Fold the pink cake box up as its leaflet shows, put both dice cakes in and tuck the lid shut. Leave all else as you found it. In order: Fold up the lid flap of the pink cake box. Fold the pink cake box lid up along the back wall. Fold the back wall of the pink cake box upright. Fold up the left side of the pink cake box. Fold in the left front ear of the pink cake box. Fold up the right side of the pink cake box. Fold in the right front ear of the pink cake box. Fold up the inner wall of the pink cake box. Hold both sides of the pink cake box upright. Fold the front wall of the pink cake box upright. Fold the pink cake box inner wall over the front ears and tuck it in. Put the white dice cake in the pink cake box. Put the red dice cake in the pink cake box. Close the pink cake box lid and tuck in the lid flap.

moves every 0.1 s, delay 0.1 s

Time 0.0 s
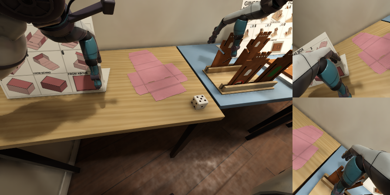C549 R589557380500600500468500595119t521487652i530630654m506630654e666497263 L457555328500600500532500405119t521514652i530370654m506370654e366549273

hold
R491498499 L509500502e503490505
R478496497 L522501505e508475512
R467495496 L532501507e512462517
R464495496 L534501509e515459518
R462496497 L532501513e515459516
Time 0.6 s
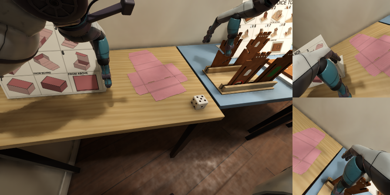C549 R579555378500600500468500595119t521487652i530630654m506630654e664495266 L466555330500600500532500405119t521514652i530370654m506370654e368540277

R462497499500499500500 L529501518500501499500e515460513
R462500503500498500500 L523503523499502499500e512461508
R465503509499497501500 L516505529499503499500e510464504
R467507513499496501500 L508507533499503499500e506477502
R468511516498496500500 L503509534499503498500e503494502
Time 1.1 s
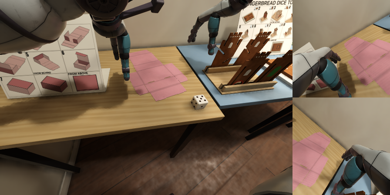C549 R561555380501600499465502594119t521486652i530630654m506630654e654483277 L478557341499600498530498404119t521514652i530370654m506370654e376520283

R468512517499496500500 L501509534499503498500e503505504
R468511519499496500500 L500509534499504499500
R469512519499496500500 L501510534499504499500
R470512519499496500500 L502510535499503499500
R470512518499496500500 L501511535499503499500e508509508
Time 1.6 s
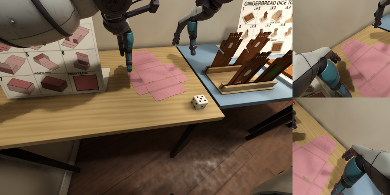C549 R545561388503600495459505591119t521486652i530630654m506630654e639474292 L479561358501600494524494403119t521514652i530370654m506370654e380520287

R470512517499496500500 L500510536500503499500e509507508
R477509513499496501500 L499507527500503499500
R488504507 L499504514
L500501503
hold
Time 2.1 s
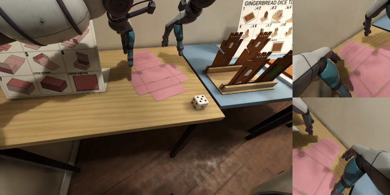C549 R534566394503600493454508588119t521486652i530630654m506630654e627471303 L479565370501600492520492402119t521514652i530370654m506370654e384523290

hold
hold
hold
R501501501 L499501501
R501500501
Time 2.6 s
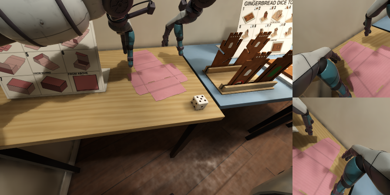C549 R534565394503600494454507588119t521486652i530630654m506630654e627472303 L479565370501600493520493402119t521514652i530370654m506370654e384523290

hold
hold
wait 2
R500501500 L500501500
hold
Re496493501 Le500497499
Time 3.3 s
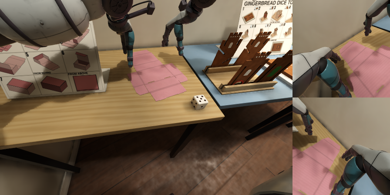C549 R534566394503600494454507588119t521486652i530630654m506630654e627472303 L479565370501600493520493402119t521514652i530370654m506370654e384524290

Re496490501 Le500494499
Re496490502 Le501493498
Re497492503 L500501500e500495498
Re497491504 Le500494498
Re497490504 Le500493498
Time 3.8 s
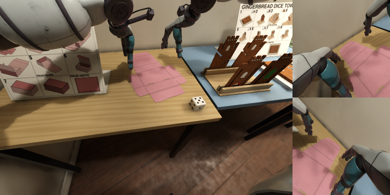C549 R533570395503600494454507588119t521486652i530630654m506630654e625472305 L479570371501600493520493402119t521514652i530370654m506370654e383526291

R500501500e496488504 L500501500e500492498
Re495487505 L500501500e500492498
Re495486505 Le500491497
R500501500e495486506 Le500490497
Re494485506 L500501500e500489497
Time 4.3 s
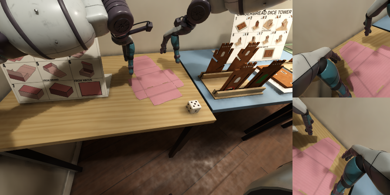C549 R533578397503600494454507588119t521486652i530630654m506630654e623474309 L478577373501600493520493402119t521514652i530370654m506370654e383529291

Re494484506 Le501489497
Re493484506 Le501489497
Re494485506 Le501489497
Re494485507 Le501489497
R500501500e493484507 Le501488497
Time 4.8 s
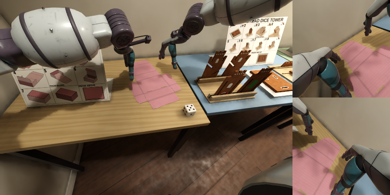C549 R532590400503600494454507588119t521486652i530630654m506630654e619478314 L477589376501600493520493402119t521514652i530370654m506370654e383535293

Re492484507 Le502488497
Re493485507 Le502489497
Re493485507 L500501500e502487496
Re492485507 Le502486496
Re493486507 Le503486496
